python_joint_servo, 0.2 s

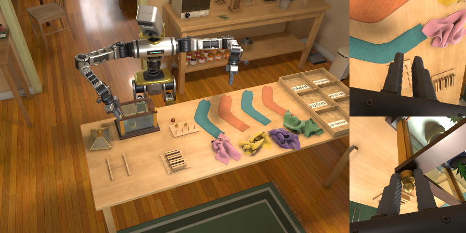R joints 104 62 -108 90 -66 67 -47, 499 -287 187, 14 38 -91, -93 36 0, 19. L joints 113 78 -91 94 97 -95 93, 445 429 317, 28 -9 -96, 93 -24 29, 14. Torso joints 482. Base. Camera 1832 -247 1449, -70 16 -69, 20 98 3
right.servo_j([1.808, 1.081, -1.890, 1.570, -1.159, 1.165, -0.812])
right.gripper.move(0.019)
left.servo_j([1.976, 1.354, -1.581, 1.640, 1.687, -1.652, 1.623])
left.gripper.move(0.014)
torso.move(0.482)
base.move(0.000, 0.000, 0.000)

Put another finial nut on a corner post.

right.gripper.move(0.033)
